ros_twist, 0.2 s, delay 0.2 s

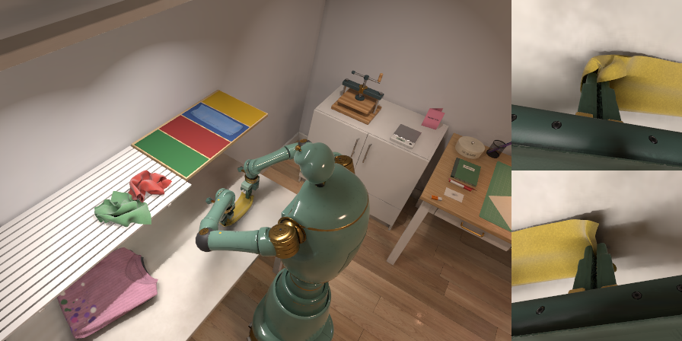R 475 -131 822, 0 8 -100, 4 -100 -8, 4. L 468 82 822, 7 -7 -99, 4 -100 8, 3. Base. Camera -220 960 2302, 37 -61 -70, -81 -58 8

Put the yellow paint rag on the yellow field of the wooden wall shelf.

right_twist: {linear: {x: 0.002, y: 0.000, z: 0.108}, angular: {x: 0.00, y: 0.00, z: 0.00}}
right_gripper: {position: 0.005}
left_twist: {linear: {x: 0.001, y: -0.001, z: 0.110}, angular: {x: -0.01, y: -0.04, z: 0.01}}
left_gripper: {position: 0.001}
cmd_vel: {linear: {x: 0.000, y: 0.000}, angular: {z: 0.00}}
